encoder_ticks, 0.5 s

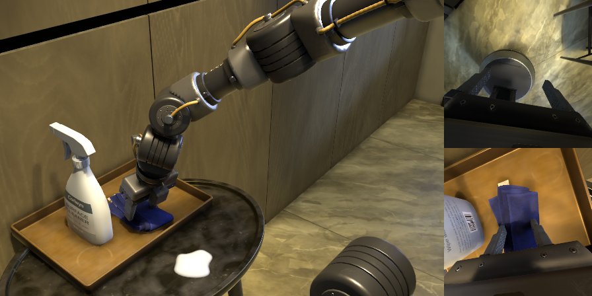R joints 47 45 -76 43 -38 -24 129, 557 -615 604, 25 -34 -91, -80 -61 0, 52. L joints 8 -6 -54 106 7 -115 47, 314 -36 711, 0 0 -100, 0 -100 0, 110. Torso joints 700. Camera 474 274 1244, -9 -87 -49, -99 11 0
2587,2559,1187,2532,1618,1779,3519,52,2135,1985,1436,3253,2129,740,2588,110,700

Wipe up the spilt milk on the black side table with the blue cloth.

2587,2553,1187,2518,1624,1783,3513,32,2135,1985,1436,3251,2129,740,2587,110,700
